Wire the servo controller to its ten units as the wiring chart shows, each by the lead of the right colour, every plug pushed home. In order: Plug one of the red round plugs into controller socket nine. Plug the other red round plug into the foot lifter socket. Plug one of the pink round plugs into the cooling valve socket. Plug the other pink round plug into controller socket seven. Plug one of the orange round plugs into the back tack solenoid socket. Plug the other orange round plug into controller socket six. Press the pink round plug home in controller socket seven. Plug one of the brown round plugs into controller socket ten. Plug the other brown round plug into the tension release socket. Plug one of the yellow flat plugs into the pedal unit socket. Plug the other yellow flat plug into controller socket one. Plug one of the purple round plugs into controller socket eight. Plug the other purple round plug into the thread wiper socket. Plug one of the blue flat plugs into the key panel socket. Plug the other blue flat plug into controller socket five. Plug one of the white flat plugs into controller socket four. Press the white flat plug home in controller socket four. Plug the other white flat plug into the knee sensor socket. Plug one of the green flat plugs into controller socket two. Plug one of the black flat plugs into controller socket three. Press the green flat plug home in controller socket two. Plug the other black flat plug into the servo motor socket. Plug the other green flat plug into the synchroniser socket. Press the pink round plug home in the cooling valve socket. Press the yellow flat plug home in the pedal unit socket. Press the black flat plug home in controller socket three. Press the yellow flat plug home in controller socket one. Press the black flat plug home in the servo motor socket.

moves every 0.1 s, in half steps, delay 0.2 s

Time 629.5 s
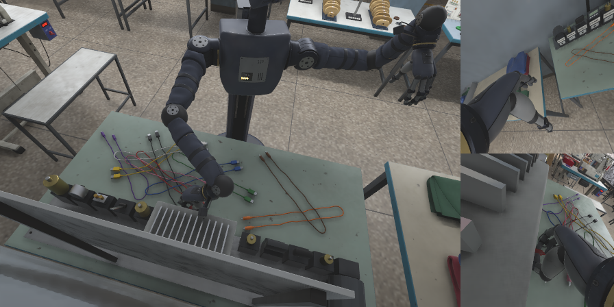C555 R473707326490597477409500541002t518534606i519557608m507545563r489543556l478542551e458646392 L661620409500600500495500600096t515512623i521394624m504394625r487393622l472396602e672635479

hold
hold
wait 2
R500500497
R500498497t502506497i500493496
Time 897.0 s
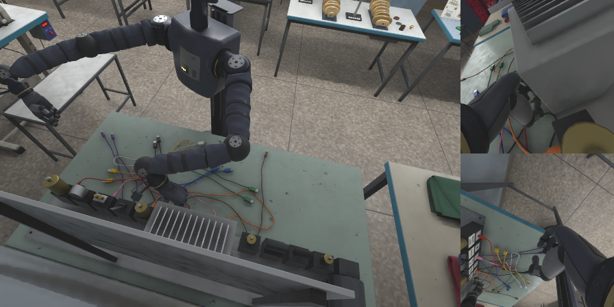C555 R331676407584534458470594515011t518529607i518565608m506543574r490541566l478540559e355634481 L460705324494596474402500522004t517467606i519442609m507455562r490457555l478458551e514646359

Lt501501500i499495500m500502507r500503505l501501503
Lm500501507r500501506l501501505
Li500501500m499500505
Lr500500504l500500503
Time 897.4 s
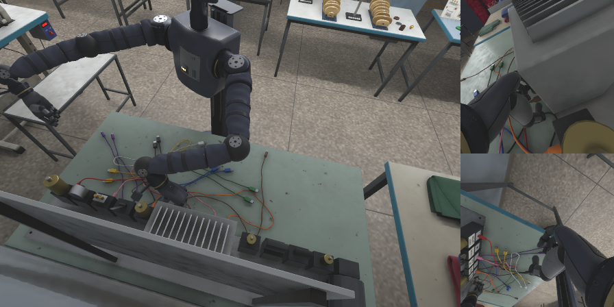C555 R331676407584534458470594515011t518529607i518565608m506543574r490541566l478540559e355634481 L460705324494596474402500522012t517472607i518434608m507457569r490460560l478460554e514646359

Lm500499502l500500502
L500498500r500500502l500500502
L501494501l500501502
L501488501r500500501
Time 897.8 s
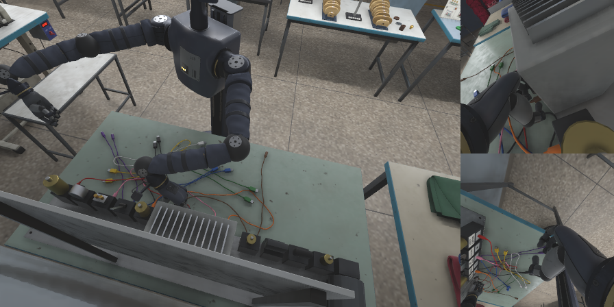C555 R331676407584534458470594515011t518529607i518565608m506543574r490541566l478540559e355634481 L460705324494596474402500522011t517471607i518435608m506457573r490460565l478460558e514646359

L501484501
L500480503
L500476506
L503472509
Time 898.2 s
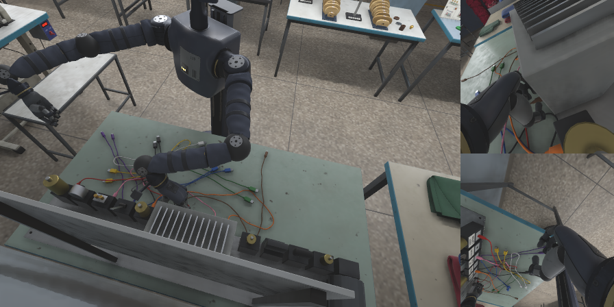C555 R331676407584534458470594515011t518529607i518565608m506543574r490541566l478540559e355634481 L460703324494596474402500522011t517471607i518435608m506456574r490460566l478461560e514645359

L504470516e510474496
L506470525e509462494
L507474533e510460496
L507484530e510470499
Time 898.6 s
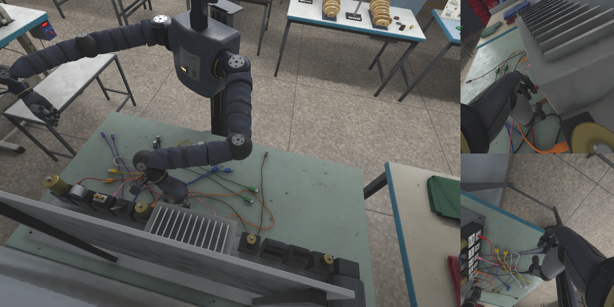C555 R331676407584534458470594515011t518529607i518565608m506543574r490541566l478540559e355635481 L461697327494596473402500522011t517471607i518435608m506456574r490460566l478461560e516640358

L506494517
hold
hold
hold
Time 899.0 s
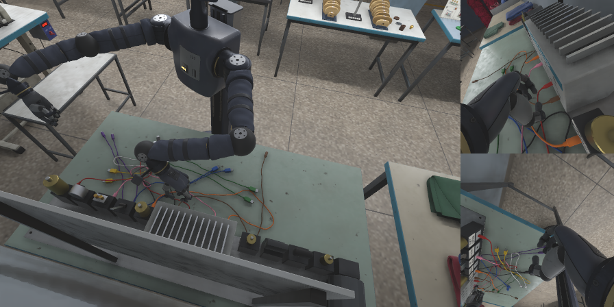C555 R331676407584534458470594515011t518529607i518565608m506543574r490541566l478540559e355634481 L462694332494596473402500522011t517471607i518435608m506456574r490460566l478461560e517637358

L504496504500506500500
L511494509500512500500
L520492514500518500500
L528490520500524500500
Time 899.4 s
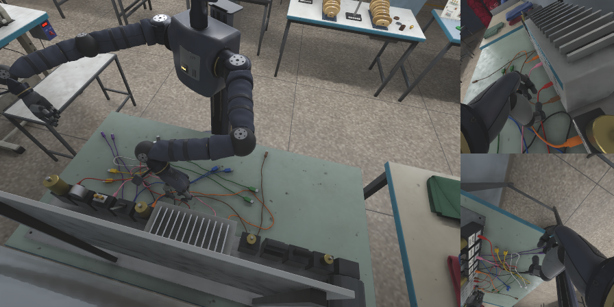C555 R331676407584534458470594515011t518529607i518565608m506543574r490541566l478540559e355634481 L463694332494596474403500525011t517471607i518435608m506456574r490460566l478461560e519636358

L537486526500528500500
L542484529501532499500
L541484530501536499500
L539486529500536500500
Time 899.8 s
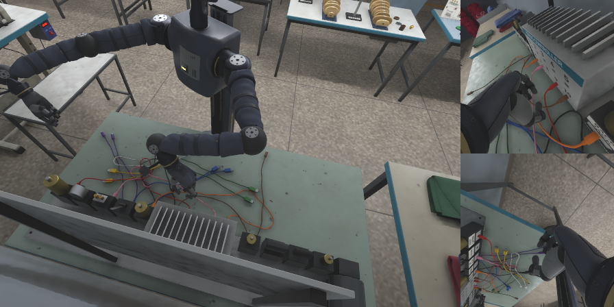C555 R331676407584534458470594515011t518529607i518565608m506543574r490541566l478540559e355634481 L469691337489596475409500542011t517471607i518435608m506456574r490460566l478461560e531634360

L538486527501536501500
L539486526503536500500
L541488524501536499500
L541492524500534500500
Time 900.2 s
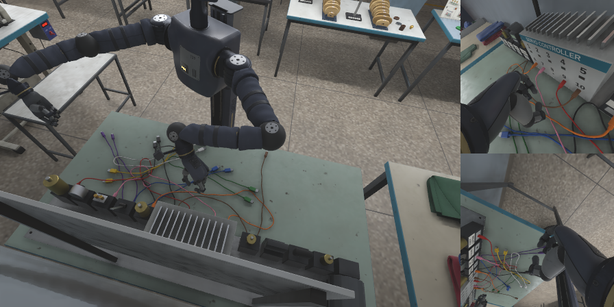C555 R331676407584534458470594515011t518529607i518565608m506543574r490541566l478540559e355634481 L477688343483596480424500565011t517471607i518435608m506456574r490460566l478461560e547632364

L542496523500534500500
L541498521500536500500
L542500520500536500500
L542500520500536500500
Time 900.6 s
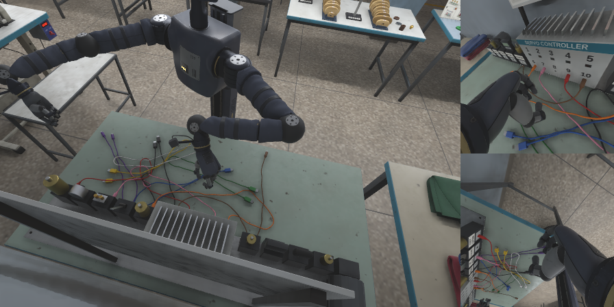C555 R331676407584534458470594515011t518529607i518565608m506543574r490541566l478540559e355634481 L486687348479597485443500582011t517471607i518435608m506456574r490460566l478461560e563632373

L542500520500536500500e579504577
L538500516500534500500e572506578
L523500509501520501500e542504551
Le514498520
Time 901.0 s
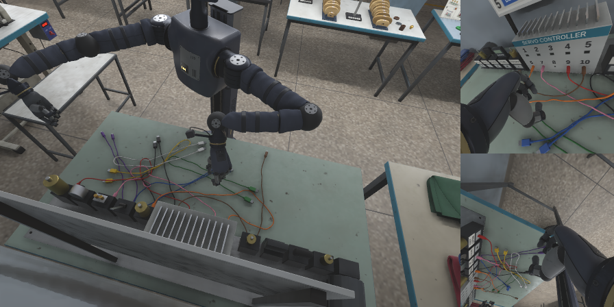C555 R331676407584534458470594515011t518529607i518565608m506543574r490541566l478540559e355635481 L495687353476597491467500595011t517471607i518435608m506456574r490460566l478461560e580632389

L500500500
L499500499500500500500
L500500500
hold
